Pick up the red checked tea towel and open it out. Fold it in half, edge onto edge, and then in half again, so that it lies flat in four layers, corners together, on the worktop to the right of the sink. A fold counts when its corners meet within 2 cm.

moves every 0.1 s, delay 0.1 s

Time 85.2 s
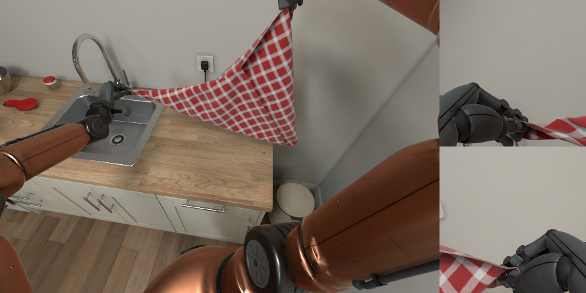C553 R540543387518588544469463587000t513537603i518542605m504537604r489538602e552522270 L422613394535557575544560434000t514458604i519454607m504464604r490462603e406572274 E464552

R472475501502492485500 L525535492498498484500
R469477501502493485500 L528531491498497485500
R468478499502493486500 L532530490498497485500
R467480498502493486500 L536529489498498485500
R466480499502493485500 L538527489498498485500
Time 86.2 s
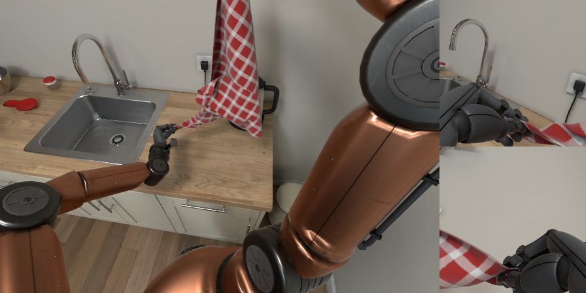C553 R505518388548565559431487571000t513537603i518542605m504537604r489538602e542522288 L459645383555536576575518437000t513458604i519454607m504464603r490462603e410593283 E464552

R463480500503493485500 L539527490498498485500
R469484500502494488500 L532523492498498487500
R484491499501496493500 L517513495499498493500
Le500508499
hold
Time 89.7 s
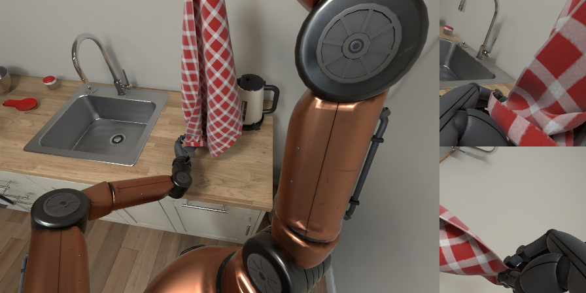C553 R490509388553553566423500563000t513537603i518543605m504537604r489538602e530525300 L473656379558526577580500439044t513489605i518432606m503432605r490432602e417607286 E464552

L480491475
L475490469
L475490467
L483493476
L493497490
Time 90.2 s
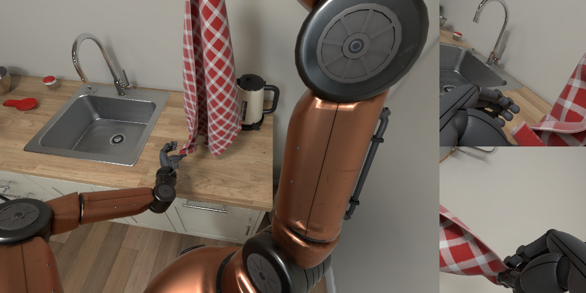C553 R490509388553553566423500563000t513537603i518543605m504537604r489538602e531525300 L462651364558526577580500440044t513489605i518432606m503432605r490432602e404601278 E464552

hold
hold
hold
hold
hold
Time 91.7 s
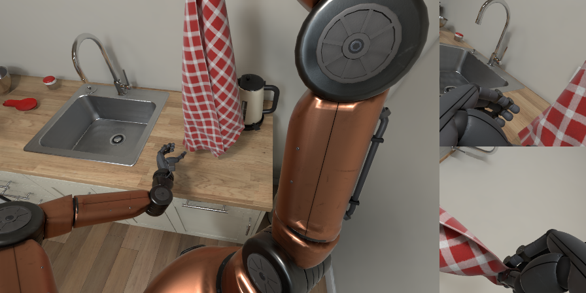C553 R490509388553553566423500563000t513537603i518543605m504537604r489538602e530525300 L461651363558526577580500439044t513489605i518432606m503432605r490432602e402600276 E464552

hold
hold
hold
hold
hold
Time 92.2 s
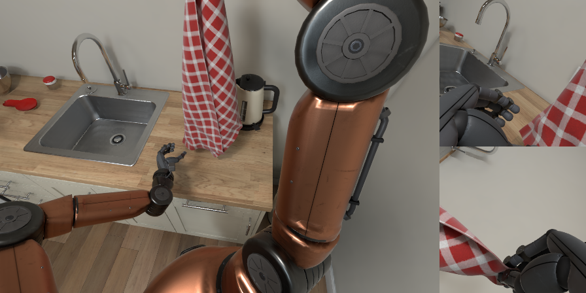C553 R490509388553553566423500563000t513537603i518543605m504537604r489538602e530525300 L461651363558526577580500439044t513489605i518432606m503432605r490432602e402600276 E464552

hold
hold
hold
hold
hold
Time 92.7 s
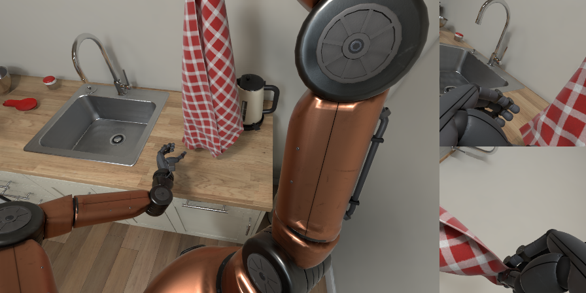C553 R490509388553553566423500563000t513537603i518543605m504537604r489538602e530525300 L461651363558526577580500439044t513489605i518432606m503432605r490432602e402600276 E464552

hold
hold
hold
hold
hold
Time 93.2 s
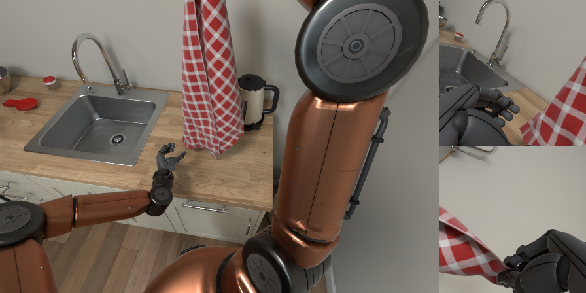C553 R490509388553553566423500563000t513537603i518543605m504537604r489538602e530525300 L461651363558526577580500439044t513489605i518432606m503432605r490432602e402600276 E464552

hold
hold
hold
hold
hold
hold
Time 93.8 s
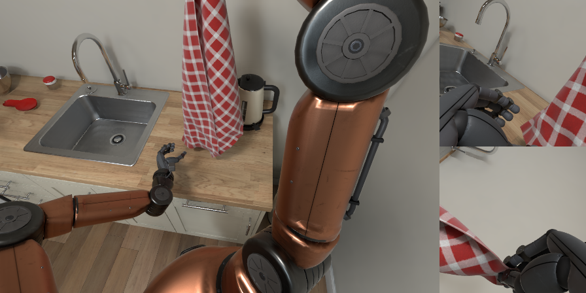C553 R490509388553553566423500563000t513537603i518543605m504537604r489538602e530525300 L461651363558526577580500439044t513489605i518432606m503432605r490432602e402600276 E464552

hold
hold
hold
hold
hold
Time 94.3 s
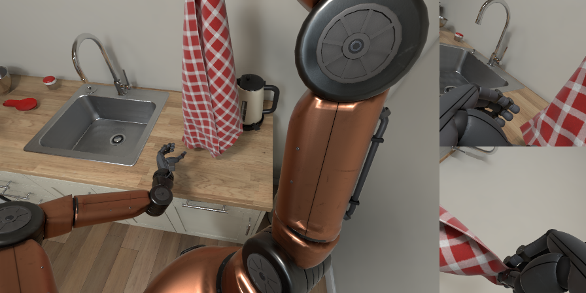C553 R490509388553553566423500563000t513537603i518543605m504537604r489538602e530525300 L461651363558526577580500439044t513489605i518432606m503432605r490432602e402600276 E464552

hold
hold
hold
hold
hold
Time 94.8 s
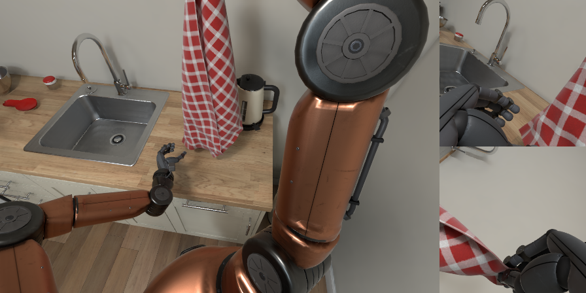C553 R490509388553553566423500563000t513537603i518543605m504537604r489538602e530525300 L461651363558526577580500439044t513489605i518432606m503432605r490432602e402600276 E464552

hold
hold
hold
hold
hold
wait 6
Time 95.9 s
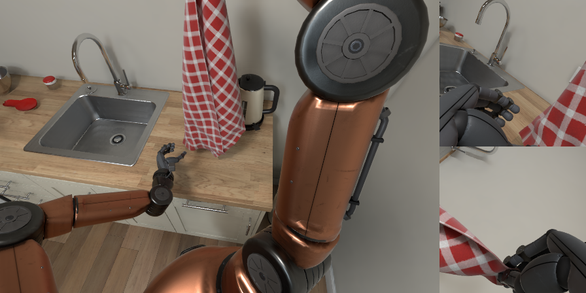C553 R490509388553553566423500563000t513537603i518543605m504537604r489538602e530525300 L461651363558526577580500439044t513489605i518432606m503432605r490432602e402600276 E464552

hold
hold
hold
hold
hold
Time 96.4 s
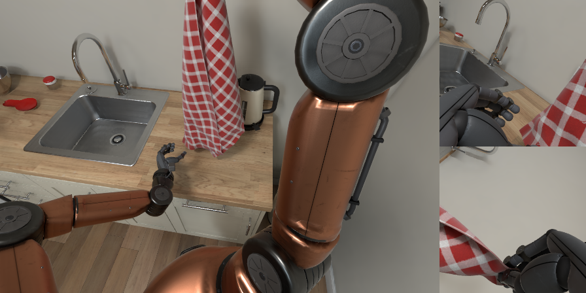C553 R490509388553553566423500563000t513537603i518543605m504537604r489538602e530525300 L461651363558526577580500439044t513489605i518432606m503432605r490432602e402600276 E464552

hold
hold
hold
hold
hold
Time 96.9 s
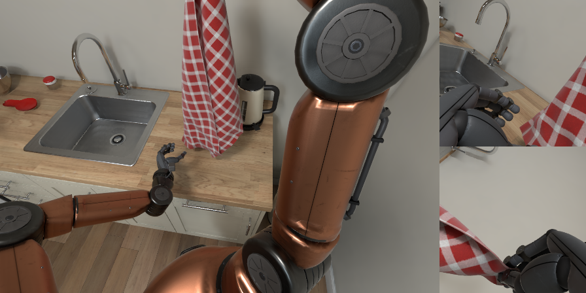C553 R490509388553553566423500563000t513537603i518543605m504537604r489538602e530525300 L461651363558526577580500439044t513489605i518432606m503432605r490432602e402600276 E464552

hold
hold
R502500500501506498500 L507500491500494500500
R504501501502511495500 L514501483499489500500
R503501501503513494500 L517502481499487500500
R503499500504513495500 L517503482499486500500
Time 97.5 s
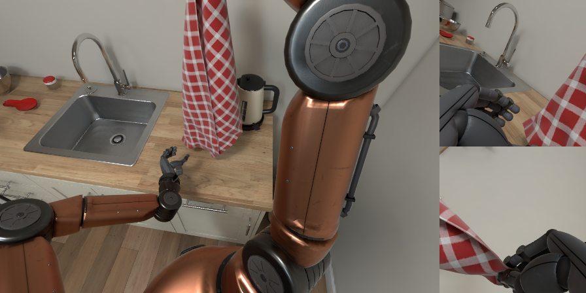C553 R492509389563549560430502571000t513537603i518543605m504536604r489538602e528526301 L464651359550527582586499448044t513489605i518432606m503432605r490432602e404602278 E464552

R504500500503513495500 L518503482499486500500
R505501501503513495500 L518502483499486500500
R504501501503513494500 L520502485499486501500
R504500501503513494500 L522503488499486501500
R505500502503513495500 L523504491499486500500
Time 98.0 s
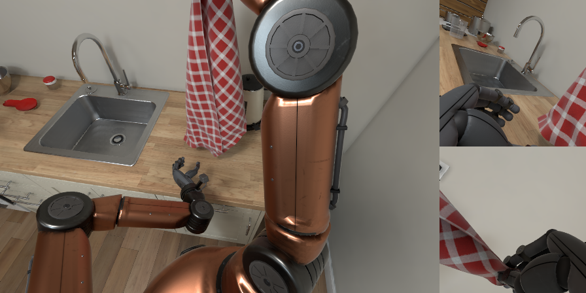C553 R494509388580539545450503586000t513537603i518543606m504536604r489538602e520528304 L474653350526529592596499473044t513489605i518432606m503432605r490432602e417611286 E464552

R505500502503512495500 L525506494499486500500e543509515
R504500501503512495500 L526507496499487501500e556480521
R505500501503512495500 L526505498500487501500e564465520
R504500501503512495500 L527504499500487500500e564471512
R504500500503512495500 L528506499499487500500e559485504
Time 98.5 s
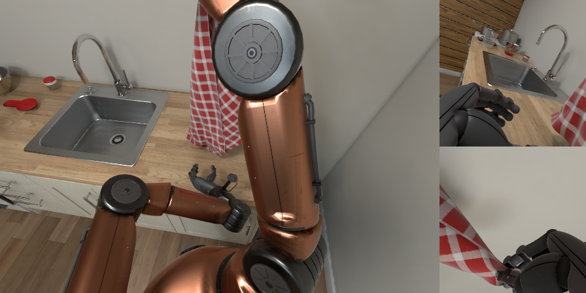C553 R497510389592529527471501596000t513537603i519543606m504536604r489538602e511531308 L487657347502530595600500498044t513489605i518432606m503432605r490432602e445609295 E464552

R502500500502509496500e485510506 L520505498499490500500e541494500
hold
R499500499
hold
hold
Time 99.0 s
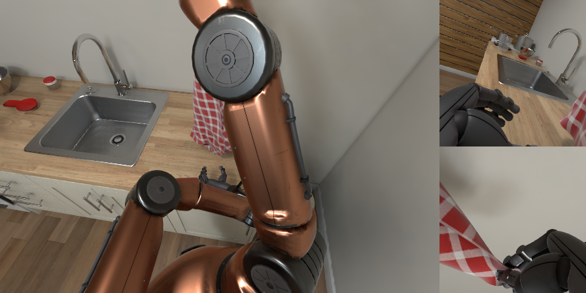C553 R498510389595525518482500598000t513538603i519543606m504536604r489538602e505535311 L493658346491531595600500510044t513489605i518432606m503432605r490432602e463605296 E464552

hold
hold
hold
hold
hold
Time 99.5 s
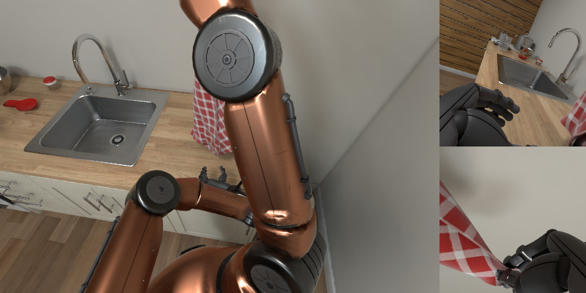C553 R498510389595525518482500598000t513538603i519543606m504536604r489538602e505535311 L493658347491531595600500509044t513489605i518432606m503432605r490432602e463605296 E464552

hold
hold
hold
hold
hold
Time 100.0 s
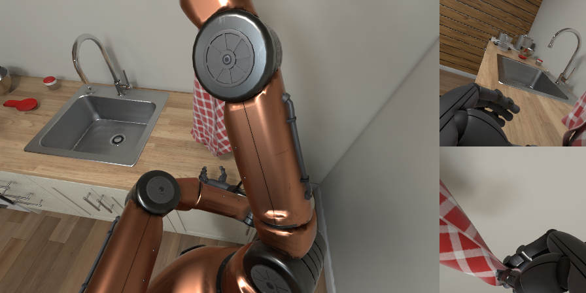C553 R498510389595525518481500598000t513538603i519543606m504536604r489538602e505535311 L493658347491531595600500509044t513489605i518432606m503432605r490432602e463605296 E464552

hold
hold
hold
hold
hold
